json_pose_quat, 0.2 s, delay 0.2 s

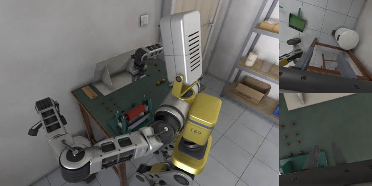R 392 -168 178, 22 -6 -97, -30 -95 0, 32. L 480 371 141, 1 0 -100, 95 -30 1, 60. Base. Camera -56 574 805, 37 -66 -65, -86 -50 2
{"right": {"position": [0.392, -0.168, 0.178], "rotation": [0.015, 0.982, -0.153, 0.113], "gripper": 0.032}, "left": {"position": [0.480, 0.371, 0.141], "rotation": [0.002, 0.805, 0.593, 0.002], "gripper": 0.060}, "base": [0.000, 0.000, 0.000]}

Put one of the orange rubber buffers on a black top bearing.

{"right": {"position": [0.422, -0.274, 0.156], "rotation": [0.025, 0.976, -0.155, 0.152]}, "left": {"position": [0.481, 0.371, 0.141]}}
